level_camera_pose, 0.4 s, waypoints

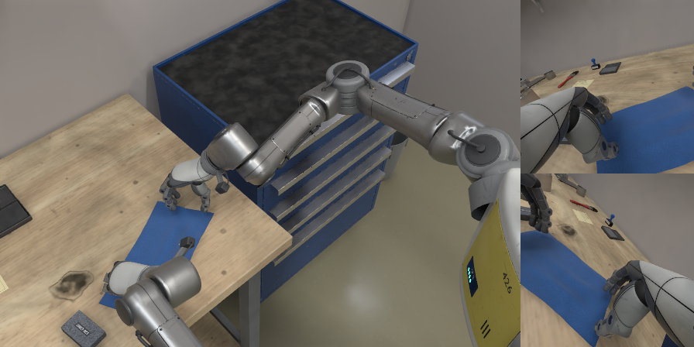R -161 1019 779, -2 100 -5, -98 -1 18, 57, tips 13 14 135, 25 87 136, 6 89 135, -11 86 131. L -246 1016 569, -1 95 30, 97 8 -21, 42, tips 14 -22 134, 25 -80 135, 7 -80 135, -11 -81 131. Camera 1964, 1 76 65, 100 -1 0
R460755445498600495402499518057t500500500i500500500m500500500r500500500 L438754392499595530597508479042t500500500i500500500m500500500r500500500

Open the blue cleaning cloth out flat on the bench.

R462755443499600497402500522043t501509499i500494499m500493499r500495500 L442753391500598520597505475043
